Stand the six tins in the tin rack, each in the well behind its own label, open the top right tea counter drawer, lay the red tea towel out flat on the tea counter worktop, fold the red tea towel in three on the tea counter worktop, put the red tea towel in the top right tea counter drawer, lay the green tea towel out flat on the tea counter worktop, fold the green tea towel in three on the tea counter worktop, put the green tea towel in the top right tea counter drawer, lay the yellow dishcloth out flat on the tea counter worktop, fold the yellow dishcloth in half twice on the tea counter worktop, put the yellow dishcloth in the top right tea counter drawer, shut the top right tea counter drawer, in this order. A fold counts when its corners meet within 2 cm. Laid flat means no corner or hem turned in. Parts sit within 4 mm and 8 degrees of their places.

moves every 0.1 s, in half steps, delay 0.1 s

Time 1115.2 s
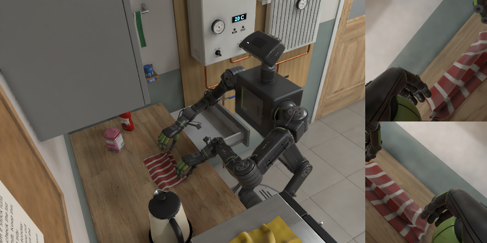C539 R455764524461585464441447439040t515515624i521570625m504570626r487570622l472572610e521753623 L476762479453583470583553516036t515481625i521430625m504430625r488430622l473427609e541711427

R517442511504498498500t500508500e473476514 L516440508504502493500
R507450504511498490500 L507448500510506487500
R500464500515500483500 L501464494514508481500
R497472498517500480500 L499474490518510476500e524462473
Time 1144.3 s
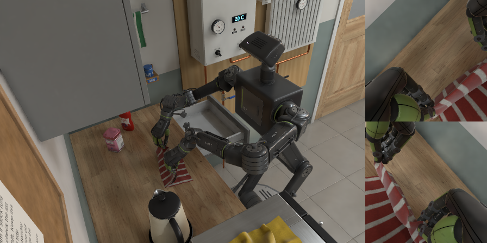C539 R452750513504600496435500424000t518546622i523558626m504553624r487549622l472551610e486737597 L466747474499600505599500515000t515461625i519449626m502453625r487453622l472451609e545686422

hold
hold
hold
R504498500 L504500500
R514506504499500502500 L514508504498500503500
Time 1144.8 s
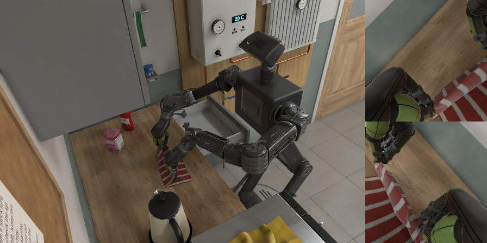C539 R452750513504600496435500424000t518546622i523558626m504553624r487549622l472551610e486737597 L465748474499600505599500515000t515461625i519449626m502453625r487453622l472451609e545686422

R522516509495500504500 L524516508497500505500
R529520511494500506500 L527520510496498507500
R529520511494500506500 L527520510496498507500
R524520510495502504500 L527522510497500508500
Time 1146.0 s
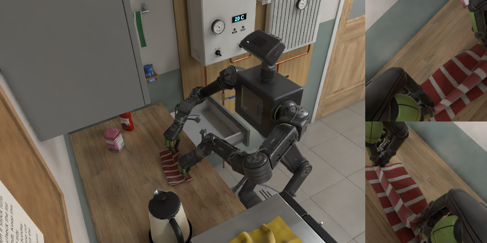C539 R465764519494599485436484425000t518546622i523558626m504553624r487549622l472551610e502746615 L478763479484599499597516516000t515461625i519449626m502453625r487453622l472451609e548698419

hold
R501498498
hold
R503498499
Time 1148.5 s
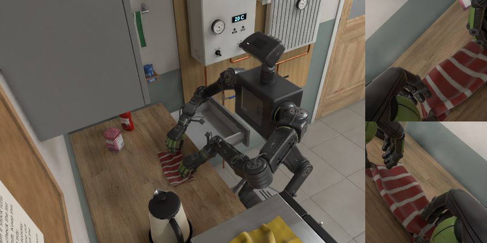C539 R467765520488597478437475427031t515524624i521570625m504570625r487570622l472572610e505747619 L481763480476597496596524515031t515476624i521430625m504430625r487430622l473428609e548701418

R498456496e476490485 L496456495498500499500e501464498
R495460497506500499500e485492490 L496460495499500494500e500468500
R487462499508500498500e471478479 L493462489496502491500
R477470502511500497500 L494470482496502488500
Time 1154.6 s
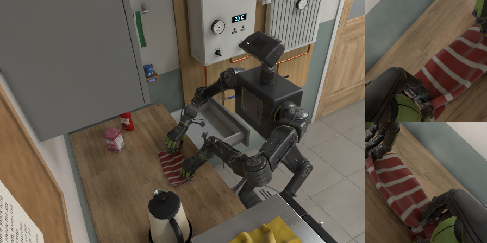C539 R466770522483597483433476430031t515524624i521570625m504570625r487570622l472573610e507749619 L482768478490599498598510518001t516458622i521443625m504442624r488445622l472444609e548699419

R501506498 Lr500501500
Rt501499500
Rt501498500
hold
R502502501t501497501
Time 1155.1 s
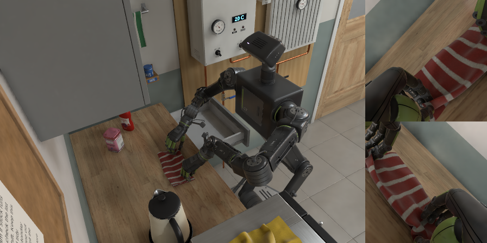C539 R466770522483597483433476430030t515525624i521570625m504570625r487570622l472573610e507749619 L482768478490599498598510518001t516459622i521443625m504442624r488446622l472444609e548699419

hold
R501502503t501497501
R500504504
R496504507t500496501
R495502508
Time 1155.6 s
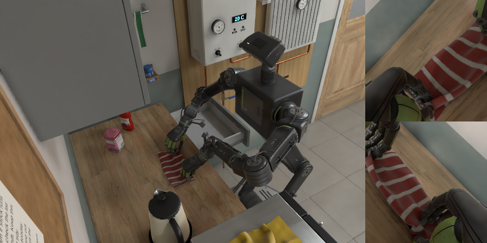C539 R465770523483597483433476430030t517525624i521570625m504570625r487570622l472573610e508748620 L482768478490599498598510518001t516459622i521443625m504442624r488446622l472444609e548699419

R495504511
R495504511t498495500
R495504511
R494504510
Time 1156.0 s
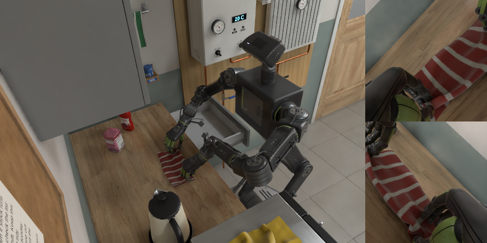C539 R464770524483597483433476430031t517524624i521570625m504570625r487570622l472573610e508747621 L482768478490599498598510518001t516459622i521443625m504442624r488446622l472444609e548699419

R495504511t497496500
R495504511
R497504508t497496501
hold
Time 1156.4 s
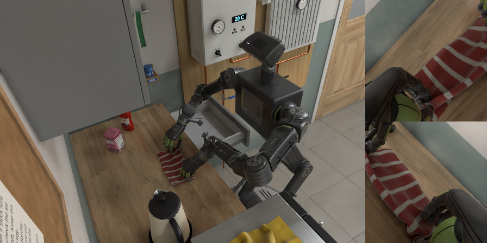C539 R463770526483597483433476430031t516524624i521570625m504570625r487570622l472573610e508746623 L482768478490599498598510518001t516459622i521443625m504442624r488446622l472444609e548699419

hold
Rt497495501 L507488500496500507500
L513480499490500515500
R501504503 L517486499488498519500
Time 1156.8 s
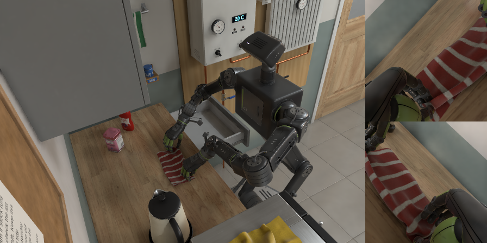C539 R463770526483597483433476430031t515524624i521570625m504570625r487570622l472573610e508746623 L483765478485599495597516517001t516459622i521443625m504442624r488446622l472444609e548699419

L520498503488498516500
L518502504488498516500
L516504505487498518500e487516513
L514512504487498518500e486520515
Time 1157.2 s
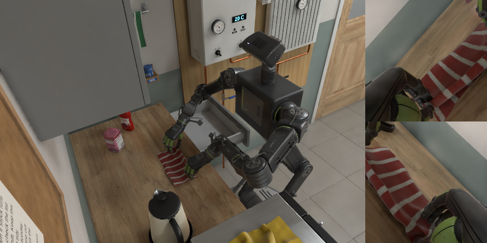C539 R463770526483597483433476430031t515524625i521570625m504570625r487570622l472573610e508746623 L486766478473595485594530517001t516458622i521443625m504442624r488446622l472444609e547703420

L509518501488498516500e487526518
L506514501494498510500
Rt498495500
hold
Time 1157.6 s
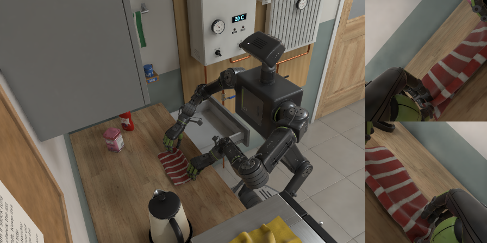C539 R463770526483597483433476430032t515523624i521570625m504570625r487570622l472573610e508746623 L487768478465592480591538516001t516458622i521443625m504442624r488446622l472444609e545707422

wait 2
Rt499495501 Lt500498500i500502499m500501500r500498500l500498500
Lt500505501i500498500m500498500r500494500l500494500
Lt499509503i500495501m500496501r500492500l500493500
Lt499510502i500495501r500493500l500494500
Lt500506501
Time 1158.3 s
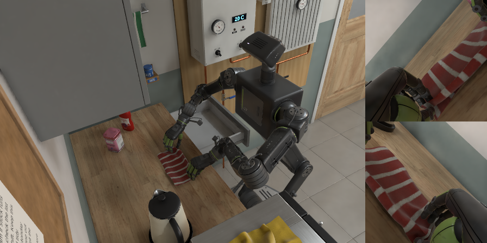C539 R462770526483597483433476430032t515523624i521570625m504570625r487570622l472573610e508746623 L487768478466592480591538516010t515465624i521440625m504439625r488440622l472438609e545706422

hold
hold
Rt499496501 Lt500507500i500495500m500494500r500495500l501495500
L505498503t500509501i500494500r500494500l501494500
L510496504t500509501
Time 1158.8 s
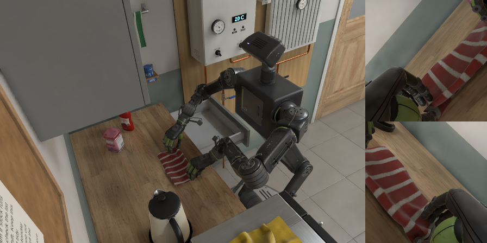C539 R462770526483597483433476430032t515524625i521570625m504570625r487570622l472573610e508745623 L487768478466592480591538516019t515470624i521436625m504435626r488434622l472433610e545706422

R501498503 L511492505t500509501i500497500m500497500r500497500l500497500
R502492501 L510486504t501509500i500497500m500497500r500498500l500497500
R502478501 L508472503t500507500
R503466499t500499500 L506460501t500501500
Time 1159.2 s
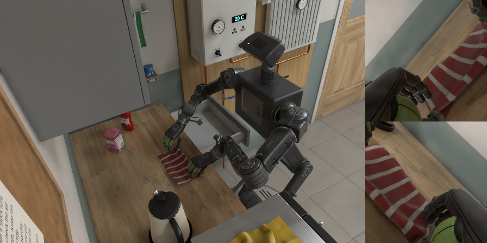C539 R462769526483597483433476430035t514520625i521570625m504570625r487570622l472573610e507745623 L489766479466592480591538516034t515480624i521431625m504430626r487430622l473428610e545705422

R501464498t501503499 L498452496t500497500e501466494
R499466497 L490452494501500498500t500496500e503458492
R498470496t501503499 L485458490503502492500t500497500e508462491
R497470498 L483468489504502486500
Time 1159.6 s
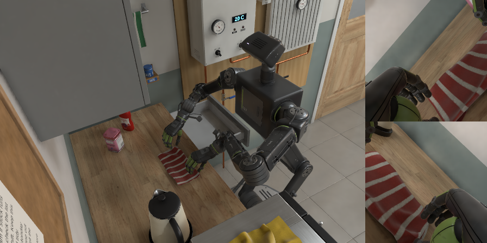C539 R462761526483597483433476430032t515523624i521570625m504570625r487570622l472573610e504743622 L488757478467592481592537516033t515478624i521430625m504430626r487430622l473427610e546698420

R496472495502498497500 L484474488506504483500
R494474494506494494500 L486476489506504483500
R493474493506494494500 L484480488506504483500
R493474493506494494500 L484484488506504483500
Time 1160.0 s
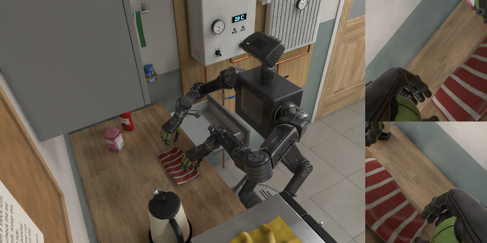C539 R460756525486598485434480428031t515524624i521570625m504570625r487570622l472573610e499740619 L484752476478596485596524515032t515477625i521430625m504430626r487430622l473427610e548692418

R494476491506494494500 L484488488507504481500
R495480492508494495500 L486490489506504483500
R498486496 L493494493504504490500
R501492498501498498500 L499496497
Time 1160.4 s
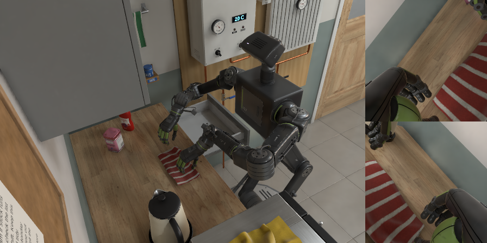C539 R458752524491599490436486424031t515524624i521570625m504570625r487570622l472573610e494738615 L481750474491599489599510513032t515477625i521430625m504430626r487430622l473427610e550689418

hold
hold
hold
hold
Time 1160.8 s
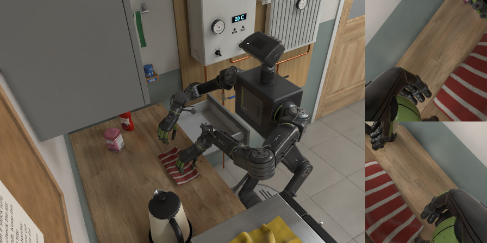C539 R458752524491599489436486424031t515524624i521570625m504570625r487570622l472573610e494738615 L481750474491599490599510512032t515477625i521430625m504430626r487430622l473427610e550689417

R485506486505504496500t500499500i500501500r500501500l500501500 L481506493505498496500r500499500
R470514472510506492500t500498500i500502500m500501500r500502500 L461514487508496491500t500501500i500499500m500499500r500498500l500499500e486502510
R467518465511506490500 L455520486509496489500
R470520469511508490500t500498500m500502500r500502500l500502500 L461522487511498490500t500502500i500498500m500498500r500498500l500498500
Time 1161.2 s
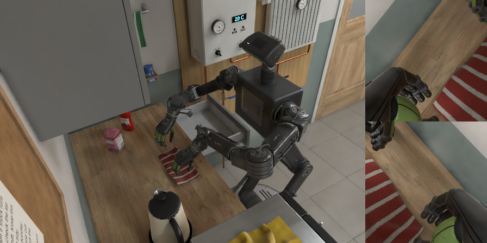C539 R453755520496600495433494426034t515522624i521572625m504571625r487572622l472573610e490739607 L474753472497600494599504514033t515477625i521429625m504429626r487428622l473427610e547689419

R474522477511508493500i500501500 L470524491510498492500
R481524481511506493500 L476524492508496491500
R488530485509506494500 L482528496507498493500
R490534489506504494500 L486534496503500495500
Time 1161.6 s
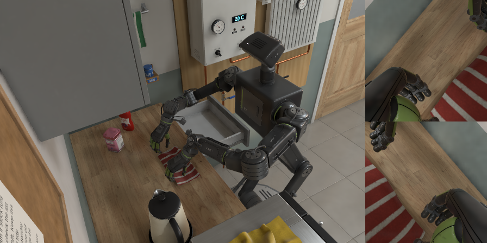C539 R449761516502600503429504429036t515521624i521572625m504572625r487573622l472575610e487740598 L468759471504600501599496516036t515479625i521428625m504428626r487427622l473425610e545693421

R493540493505502496500 L490540496
R494538494504502498500 L494542499501500498500
R498524496501502498500 L498526499
hold
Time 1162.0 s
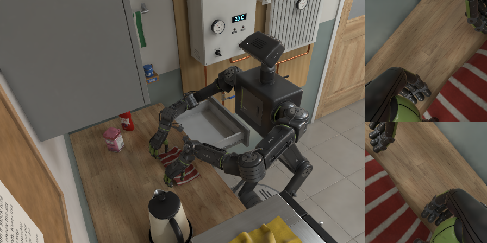C539 R447769514505600506429508430036t515521624i521573625m504572625r487573622l472575610e488742596 L466767470506600501599494516036t515479625i521428625m504427626r487427622l473425610e543698423

hold
R504498500
hold
hold
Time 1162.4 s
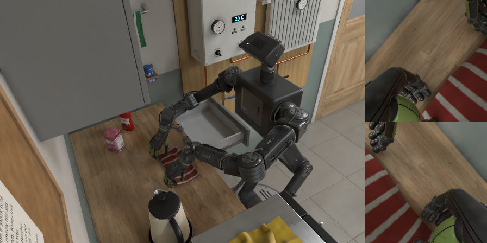C539 R447769514505600505429508430036t515521624i521573625m504572625r487573622l472575610e488742596 L466767470506600501599494516036t515479625i521428625m504427626r487427622l473425610e543698423

R500502500 L501504498e495494504
R500506500 L503508499e494498506
R501508498 L502508501e494504506
R501504498 L502506501e499510502
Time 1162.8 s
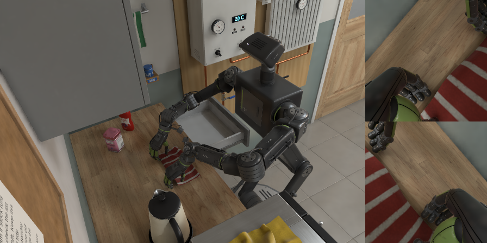C539 R447770514505600505428507431036t515521624i521573625m504572625r487573622l472575610e489742596 L466768470506600501599494516036t515479625i521428625m504427626r487427622l473425610e543698423

R503504499 Le499506502
hold
hold
L503500499
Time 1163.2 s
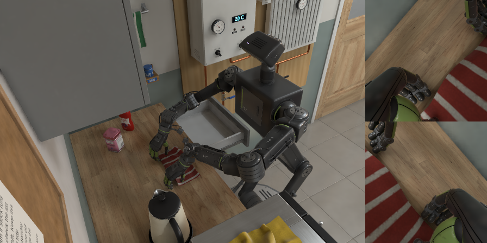C539 R447771514505600505429508430036t515521624i521573625m504572625r487573622l472575610e489742596 L466769470506600501599494516036t515479625i521428625m504427626r487427622l473425610e543698423

Rt500502500i500499500m500499500r500494500l500494500 Lt500496500i500502500m500502500r500507500l500506500
Rt501509499i500495499m500498499 Lt500490498i500505499m500503499
Rt500503500i500498500m500499500 Lt500495499i500503499m500502499l500505500
Rt501509498i500495499m500497499r500498500l500498500 Lt500502500i500501500m500501500r500497500l500498500
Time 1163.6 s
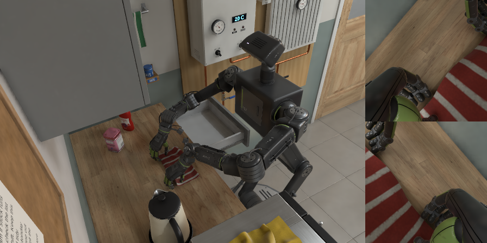C539 R447771514505600505429508430029t515527624i521569625m504571625r487567622l472570610e489742596 L466769470506600501599494516026t515472623i521432625m504430625r487433622l473431610e543698423

Rt500500501i500500501m500500501 Lt500502500r500501500l500502500
Rt500507499i500496500m500498500l500499500 Lt500494499i500503500m500502500
Rt501513496i500493498m500496499r500498500l500498500 Lt500498500i500501500m500501500r500504500
Rt501517495i499490497m500494498r500497500l500497500 Lt501492498i500504499m500503499l500502500
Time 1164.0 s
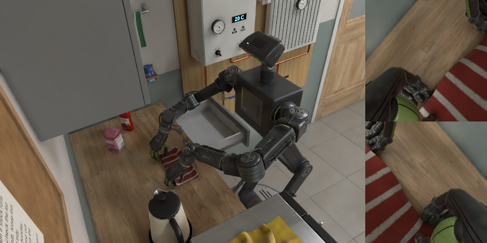C539 R447771514505600505429508430017t516534622i521565625m504568625r487566622l472568610e489742596 L466769470506600501599494516024t515471623i521433625m504431625r487434622l473433610e543698423

Rt500508498i500495499m500496499r500497500l500497500 Lt500500501i500501500m500501500r500502500l500502500
Rt499498502i500500501r500498500l500497500 Lt500493498i500504499m500502499
Rt500501500i500498500m500498500r500497500l500497500 Lt499504501i500499500m500500501r500502500l500501500
Rt499487504i500505502m500500502r500502500l500502500 Lt500496499i500503500m500502500l500502500
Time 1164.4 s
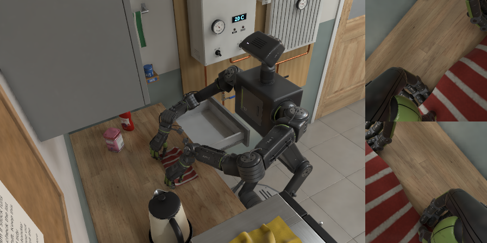C539 R447771514505600505429508430006t516541621i521560624m504564624r487562622l472564610e489742596 L466769470506600501599494516018t515467623i521436624m504433625r487437622l472434610e543698423

Lt501490497i500505499m500504499
Rm500501501 Lt502485496i500508498m500505498r500501500
Lt501489497i500506498m500504499r500502500l500501500
Li500504499m500503500r500502500l500502500
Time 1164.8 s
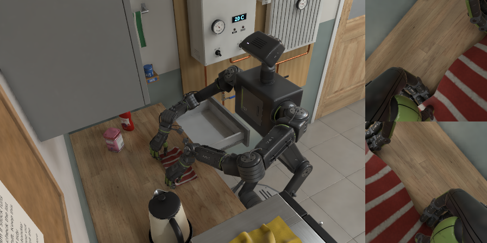C539 R447771514505600505429507430020t515530624i521564625m504564625r487565622l472567610e489742596 L466769470506600501599494516002t517457620i521441623m504438623r487438622l472436610e543698423

Lt498515504i500494502m500498502r500497500l500497500
Lt498518505i500493503m500497502r500496500l500496500
Ri500502500 Lt499517504
Lt500505501i500499500
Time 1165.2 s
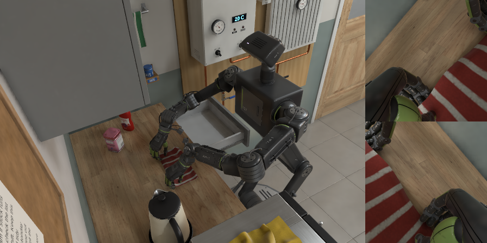C539 R447771514505600505429508430020t515529625i521564625m504565625r487565622l472567610e489742596 L466769470506600501599494516022t515472625i521434626m504436625r487436622l472433610e543698423

hold
Lt500498500
Lt500498500
hold
R503500499
R503502499 Lt500499500
R503504499i501501501
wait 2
Rt500502500i500499501m500499501r500498500l500498500 Lt500500499
Rt501506499i500497500m500499500r500494500l500494500
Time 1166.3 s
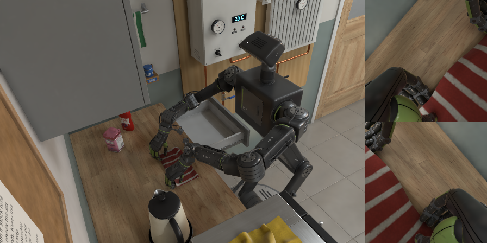C539 R447771514505600505428507431020t515529625i521563626m504564625r487565622l472567610e489742596 L466769470506600501599494516020t515471624i521435625m504436626r487435622l472433610e543698423

Rt501514496i499493498m500497499r500494500l500494500
R503502502t501518494i499491497m500495498r500495500l500495499
Rt501510497i500494498m500497499 Lt500500501
Rt501508497i500495498m500497499r500498500l500498500
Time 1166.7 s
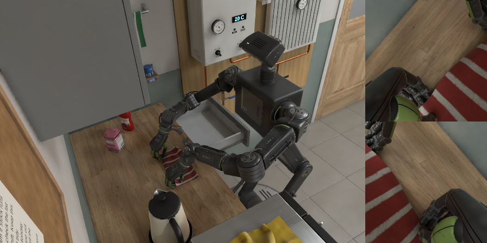C539 R447771514505600505429507430000t516545620i521556624m504559624r487558622l473560609e489742596 L466769470506600501599494516020t515471624i521435625m504436626r487435622l472433610e543699423

R503500499t501507498i500495499
R503502499t499489504i500504502m500502502r500501500l500501500
R503496499t499493503i500503501m500502502r500499500l500499500 Lt500501500
Rt500503499i500498499m500499500r500497500l500498500
Rt502515494i500493497m500495498l500497500
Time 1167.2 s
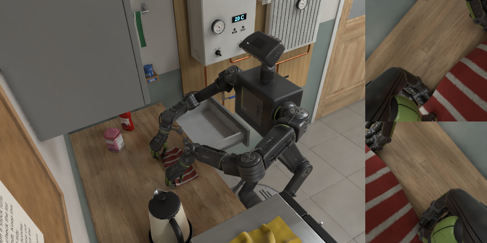C539 R447771514505600505429508430004t515539623i521557624m504560625r487557622l472559609e489742596 L466769470506600501599494516020t515471625i521435625m504436626r487435622l472433610e543698423

Rt502514494
Rt501510496
Rt500488504i500505502m500504502r500505500l500505500
R502498501t500494504i500501502m500499502r500494500l500496500 Lt500499500i500502500m500501500r500504500l500504500
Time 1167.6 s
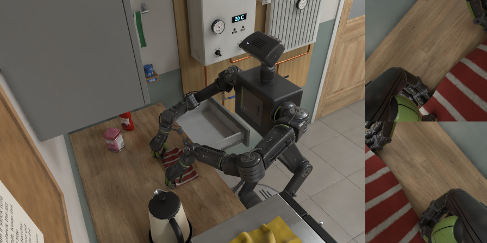C539 R447771514505600505429508430000t515546621i521555624m504556623r487555622l473557609e489742596 L466769470506600501599494516021t515471625i521435625m504436626r487435622l472433610e543698423

Rt500496503i500500501r500494500 Lt500494498m500502499r500506500l500506500
Rt500502501i500497501m500496501 Lt500496500i500503500m500503500r500502500l500502500
Rt500504500i500496500m500495500r501496499l500494500 Lt500493498i500502499m500502499r500503500l500503500
Rt500505500i500496500m500495500 Lt501488497i499506498m500504499
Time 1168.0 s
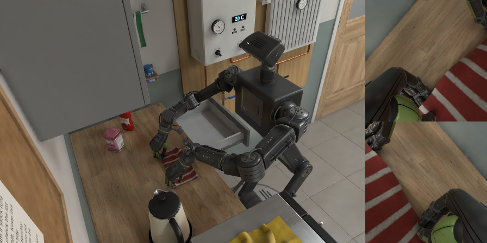C539 R447771514505600505429507430000t515541624i521554625m504554626r487550622l473553609e489742596 L466769470506600501599494516014t515467624i521438625m504438625r487439622l472437610e543698423

Rt500505500i500495500m500495500 Lt502482494i499509497m501505498r500503500l500503500
Rt500506499i500495499m500494499
Rm500497499 Lm500503499r500502500l500502500
Rt501511497i499494498m500498499 Li500506498
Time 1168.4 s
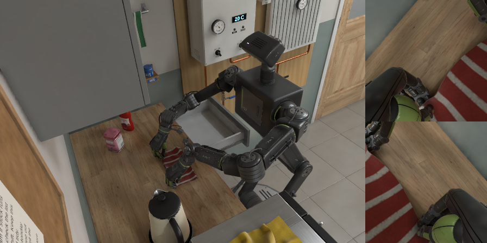C539 R447771514505600505429507430000t515542626i521552626m504548626r488547621l472549609e489742596 L466769470506600501599494516001t516457621i520442624m505441624r487442622l472440610e543698423

Rt501518493i499491496m500497498 Lt501491496i500507498m500504499
Rt502522490i499488495m501495497 Lr500501500l501501500
Rt503523491i499486495m501494497 Lt501490496
Ri498486495 Li500507498r500501500l500501500
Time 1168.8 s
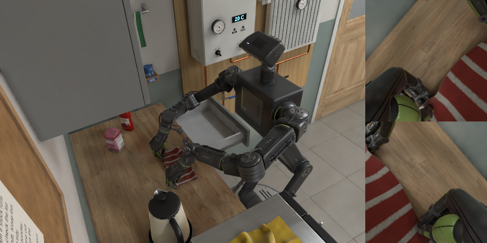C539 R447771514505600505428507430000t515546624i523552626m504548625r488547621l472549609e489742596 L466769470506600501599494516000t516457621i521442624m504442624r487444622l472442610e543698423

Lm500504499
Rm500493497 Lt501489496i500508498r500501500l500501500
hold
Rt503521491 Lm500504498r500502500l500501500
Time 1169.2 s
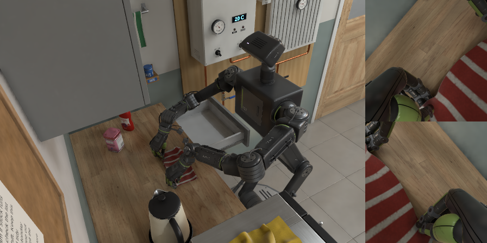C539 R447771514505600505429507430000t514547624i523550626m503547625r488547621l472549609e489742596 L466769470506600501599494516000t516457622i521442625m504443625r487445622l472443610e543698423

Ri496487494 Lt501488495i499509497m500505498l500502500
R503498499 L502496501
R503492499i497486494 L503490502499500502500
R502484501i499486494 L505484503
R503480502t503512495i500491496m501499498r499503501l500504500 L506482501500500504500t501487495
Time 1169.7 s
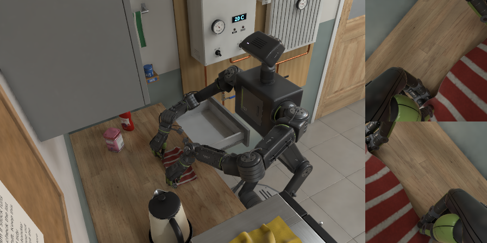C539 R447770514505600506429508430000t513547624i521552626m503547625r488547621l472549609e489742596 L466768471505600501599495516000t516457622i521443625m504443624r487447622l472445610e543698423

R506480499499498502500t502501499i499497499m501503500r500505500l500505500 L506482501
R508482495498496503500t501480501i499512500m499518502r500518500l499521501 L505482503501500503500
R509486496496496502500t501492501i499504500m500506501r500505500l500505500 L505482503502500504500r500501500
R508492498497496501500t501483500i500512499m500512500r500512500l500508499 L506482501502500504500
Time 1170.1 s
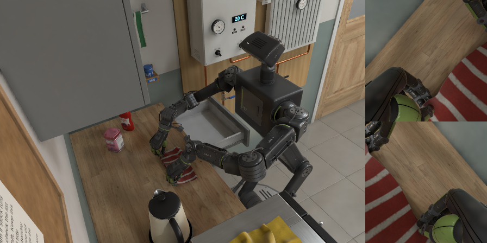C539 R447767514504600504430506429003t515539625i522556626m503557626r487559621l471562610e488741597 L467765471503600501599497516000t516457622i521442625m504443624r487447622l472445610e544697422

R508496498497498498500t500483499i499516499m501514498r500514500l501509499 L506482501502500504500
R506498499497498498500m501514499l500512500 L505482503502500504500
R506500499497500498500m500510500r500509500l500511500 L505484503502500504500
R503500499t500497500r500503500
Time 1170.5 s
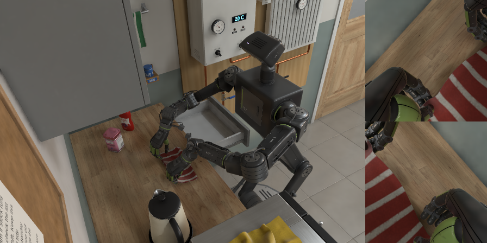C539 R448767514505600502431505428036t515521624i521573625m504571625r487573622l472572610e489742597 L467761472500600503599500516000t516457622i521442625m504443624r487448622l472445610e545696421

R503498499498500499500
hold
hold
hold
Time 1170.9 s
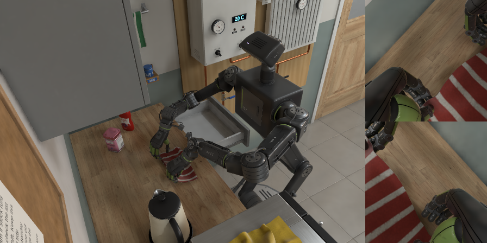C539 R448767514506600501431505428040t515520624i521574625m504574625r487574622l472576609e489742597 L467761472499600503599500516000t516457622i521442625m504443624r487448622l472445610e546696421

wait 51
R499502497505502496500
R497504493508502491500
R496506491511502490500
R500508493511502490500
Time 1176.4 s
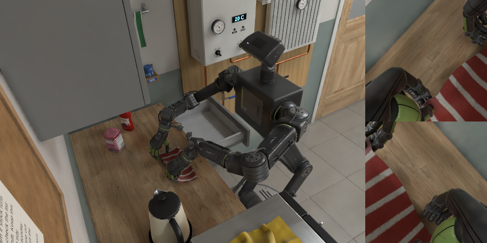C539 R448768513510599505430511429040t515520624i521574625m504574625r487574622l472576609e487741593 L467761472499600503599500516000t516457622i521442625m504443624r487448622l472445610e546696421

R505508496511500490500
R507508500511500490500
R506504501
hold
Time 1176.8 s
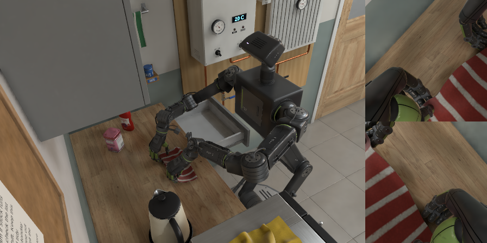C539 R449770512517598513431521431040t515520624i521574625m504574625r487574622l472576609e486740590 L467761472500600503599500516000t516457622i521442625m504443624r487448622l472445610e546696421

R502500501
Rt500503500i500497500m500497500r500497500l500497500
Rt500506500i500498500m500499500r500495500l500495500
Rt500503500i500498500m500497500r500498500l500498500
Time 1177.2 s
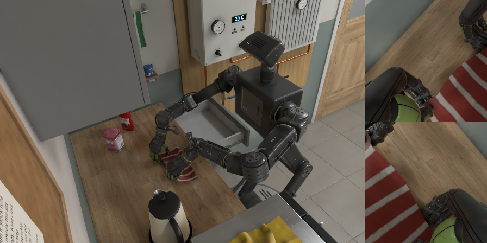C539 R449770512517598513431521431035t515522624i521572625m504572625r487572622l472573609e486740590 L467761472499600503599500516000t516457622i521442625m504443624r487448622l472445610e546696421

R504498500t501507499i500497500r500496500l500496500
Rt500502500i500496500m500496500
Rt500503500i500499500m500499500r500496500l500496500
Rt500509498i500496499m500497499r500497500l500497500
